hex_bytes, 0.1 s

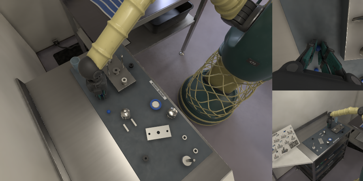R -160 725 324, 0 100 0, 99 0 17, 15. Camera 755, 1 90 43, 100 -2 0

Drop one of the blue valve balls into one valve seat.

8027FC7CF800800800EA1
